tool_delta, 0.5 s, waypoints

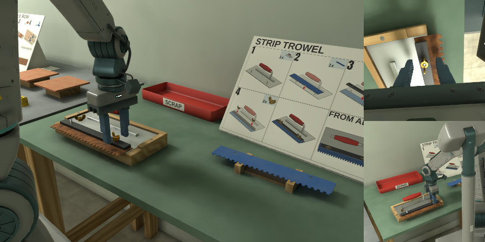R -158 336 680, 0 100 0, -67 0 -75, 42. Base. Camera 396, 1 40 92, 100 -1 0

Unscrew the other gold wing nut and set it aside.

R500500499500500641500 B500500500
